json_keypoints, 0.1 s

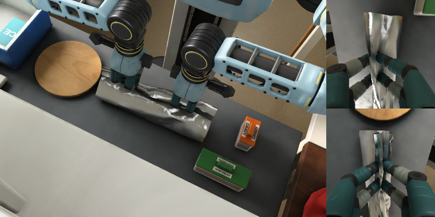R 330 -73 92, 0 0 -100, -100 -4 0, 0, tips 19 -5 132, 19 10 132, -19 7 132, -19 -7 132. L 322 76 93, 1 0 -100, 100 4 1, 0, tips 18 0 130, 19 -15 130, -19 -13 130, -19 1 130. Base. Camera 721 120 834, -43 -10 -90, -42 90 11
{"right": {"points": [329.4, -72.9, 212.4, 339.8, -72.5, 92.5, 319.9, -73.3, 92.4], "thumb": [18.5, -4.7, 132.2], "index": [18.6, 9.6, 132.3], "middle": [-18.6, 7.2, 132.2], "ring": [-18.6, -7.2, 132.0]}, "left": {"points": [321.5, 75.3, 213.5, 332.1, 76.0, 93.5, 312.1, 75.1, 93.4], "thumb": [18.4, -0.2, 130.2], "index": [18.6, -15.3, 130.1], "middle": [-18.6, -13.2, 130.3], "ring": [-18.6, 1.4, 130.1]}, "base": [0.0, 0.0, 0.000]}

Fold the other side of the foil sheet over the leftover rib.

{"right": {"points": [316.4, -73.7, 195.0, 326.2, -73.4, 75.0, 306.2, -74.2, 75.0], "thumb": [18.5, 17.2, 119.3], "index": [18.6, -22.0, 112.5], "middle": [-18.6, -23.5, 112.4], "ring": [-18.6, 22.6, 112.2]}, "left": {"points": [307.1, 75.1, 196.1, 317.2, 75.8, 76.1, 297.2, 74.9, 76.0], "thumb": [18.4, -17.3, 119.5], "index": [18.6, 11.2, 116.4], "middle": [-18.6, 13.3, 116.3], "ring": [-18.6, -23.4, 113.2]}, "base": [0.0, -0.1, 0.000]}
